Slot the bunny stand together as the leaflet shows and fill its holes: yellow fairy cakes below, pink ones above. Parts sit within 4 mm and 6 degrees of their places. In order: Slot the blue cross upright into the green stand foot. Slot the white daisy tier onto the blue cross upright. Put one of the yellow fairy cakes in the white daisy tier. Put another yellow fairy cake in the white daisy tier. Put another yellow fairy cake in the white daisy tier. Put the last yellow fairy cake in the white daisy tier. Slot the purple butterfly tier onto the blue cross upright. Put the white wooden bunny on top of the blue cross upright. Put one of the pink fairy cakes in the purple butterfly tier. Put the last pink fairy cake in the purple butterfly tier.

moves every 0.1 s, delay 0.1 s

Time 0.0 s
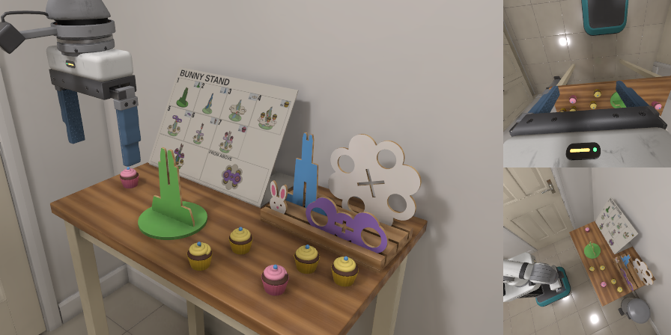C525 R453558382499600499421500561110e370471350

hold
B503500497
B509500488
B519500475
B528499460
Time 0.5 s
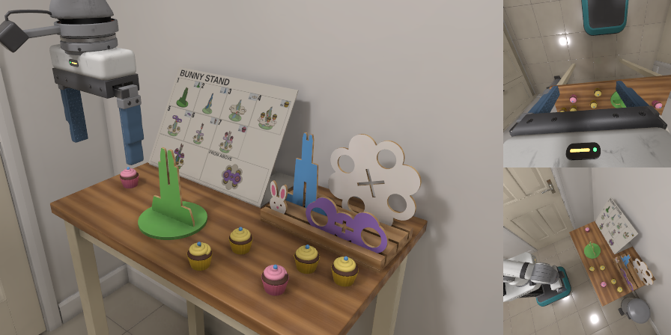C525 R455558382500600499421500562110e371471351

R502501500 B536499446
B543498433
B549496421
R502501500 B551496414
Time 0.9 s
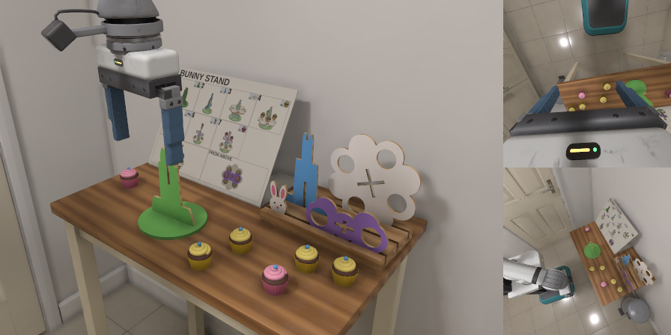C525 R470558382500600499428500569110e382471359

B551495412
R498499499 B550493413
B547491421
B540491431
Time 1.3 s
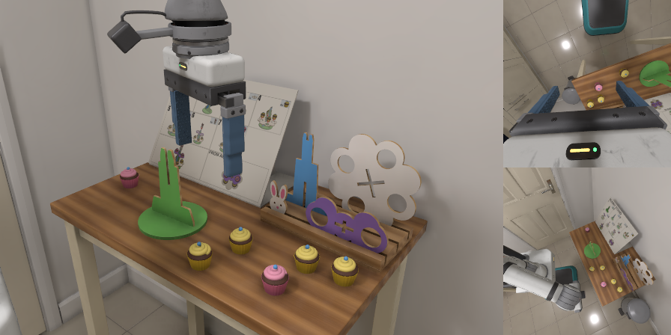C525 R490558375499600499442500581110e400471369

B532491446
B525487474
R502501500 B515486491
R498499501
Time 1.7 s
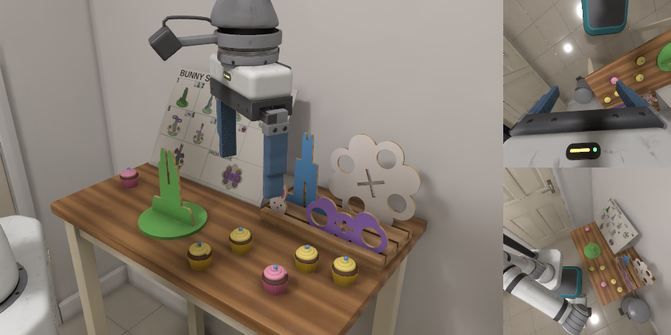C525 R501559366499600500455500589110e412471374

hold
hold
hold
hold
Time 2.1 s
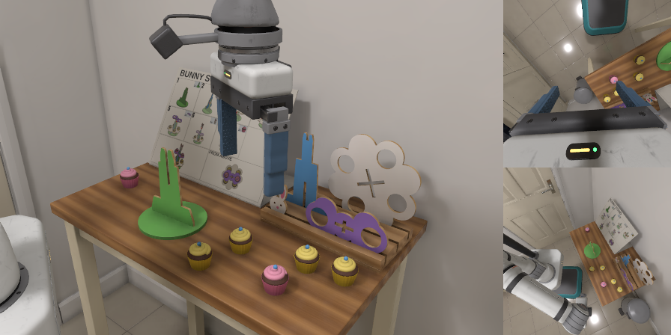C525 R501558367499600500455500589110e413471374

hold
R500500500
hold
hold
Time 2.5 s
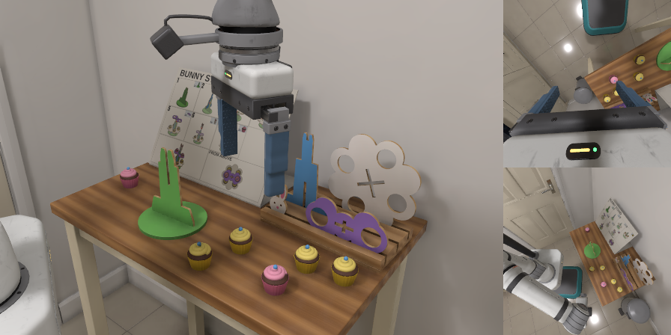C525 R501558367499600500455500589110e413471374

hold
R504502512500504501460 B500500500
R508505525500508503460
R512508539501512504460
R516510549501515505500
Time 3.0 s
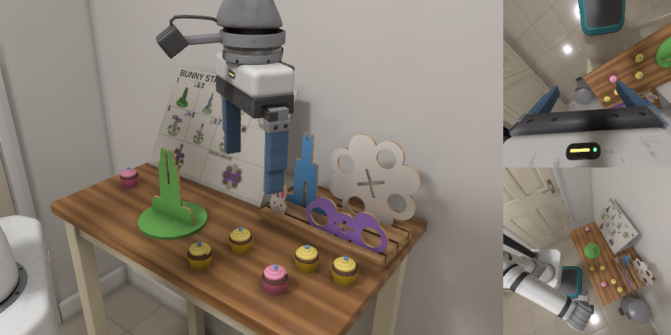C525 R501559371497600500459499591110e415472375

R518510554501516505460
R517508553501517505460
R517506552501517505460
R517507552501517505460
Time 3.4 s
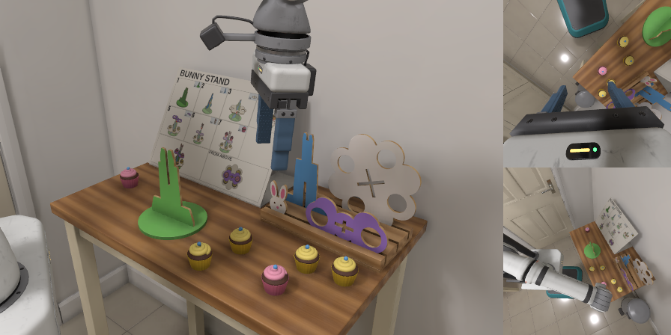C525 R508563392490600501481497598074e427474379

R517508553501516505465
R516509553502516505500
R517510552502517505500
R517511551502517505500
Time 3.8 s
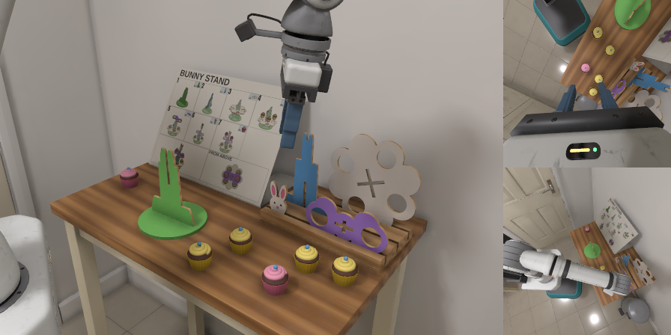C525 R515566414484599505504496600038e439480387

R518512550501517505500
R518512550501516505500
R518511551501516505500
R517509551501517505500
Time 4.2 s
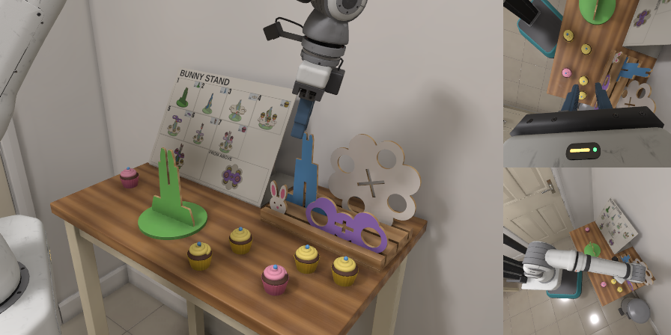C525 R522571436478597510529496596030e452488397

R518508552502517505500
R519508552502517504500
R518509552501516504500
R515511550501515504500
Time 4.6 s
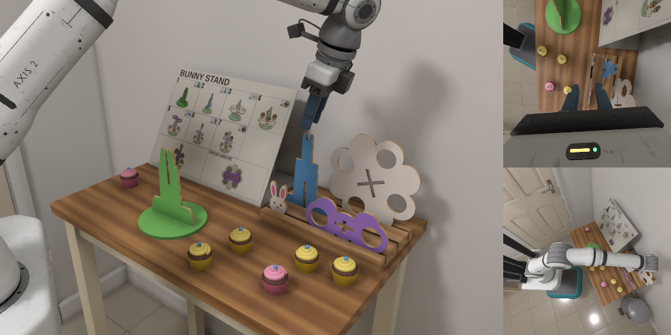C525 R529574457475595517551498586030e462500407

R509515538501510503500
R503517522501506502500
R500511509
hold
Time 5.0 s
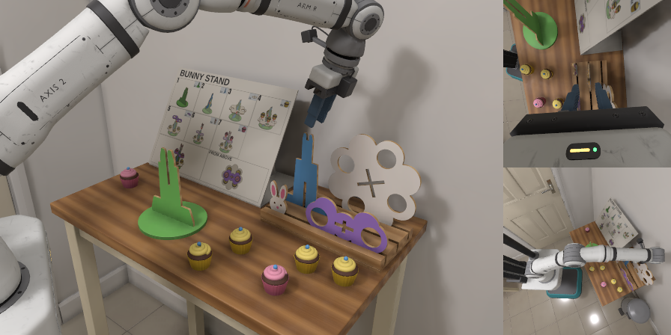C525 R533580473473594521563501577030e469512416

hold
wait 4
R500499499
hold
hold
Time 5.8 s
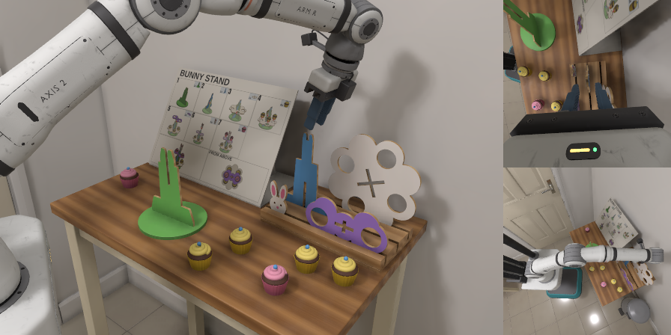C525 R533581474473594522564500577030e469512416

hold
R499507501
R497514503
R496519505
R495519505501500500500
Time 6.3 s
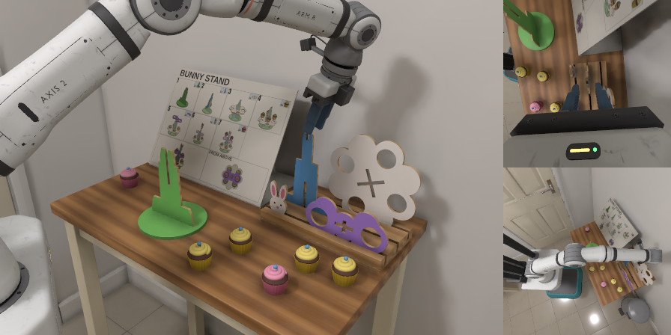C525 R532585475473594522564500577030e469512416

R495518504
R496515504
R498509503
hold
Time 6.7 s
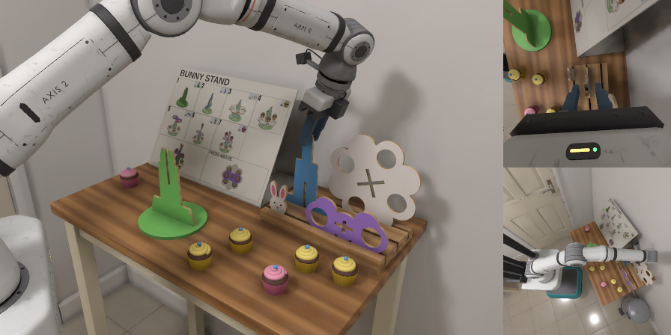C525 R530592477473594523564500577030e469513417

hold
hold
R500500500500500500470
hold
hold
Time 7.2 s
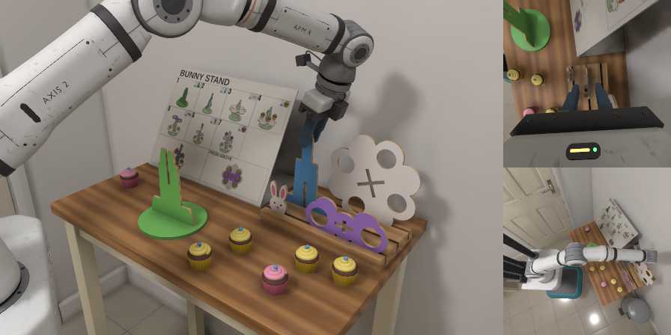C525 R530592477473594523564500577030e469513417

hold
hold
hold
hold
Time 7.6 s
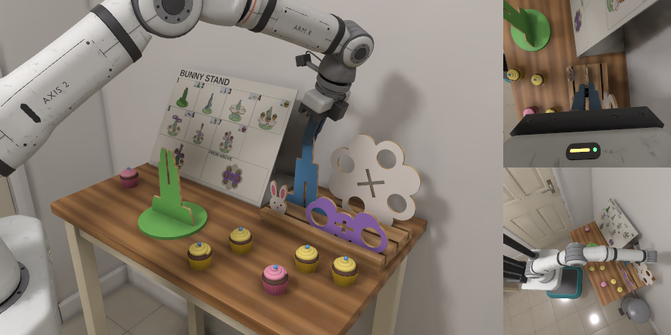C525 R530592477473593523564500577006e469514417

hold
R499494500
R499484500
R499478500
R499478500
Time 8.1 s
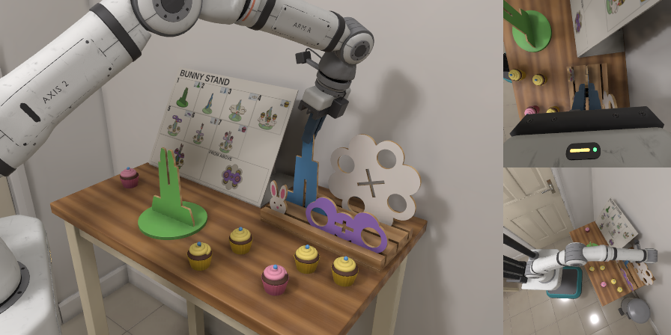C525 R530589477473593523564500577005e469513417

R500485500
R500492500
hold
hold
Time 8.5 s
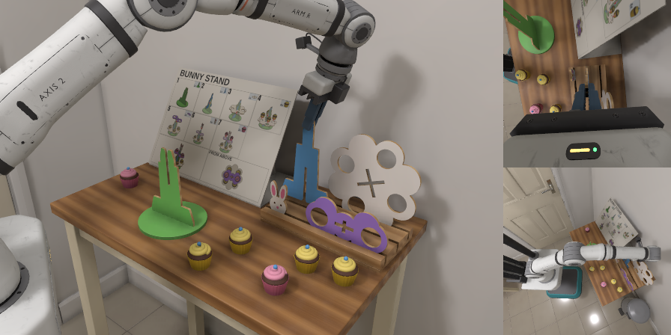C525 R530583477473594523564499577005e468511417

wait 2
R494492502500496499500
R487484504500490499500
R479476505499485499500
R476473505499482499500
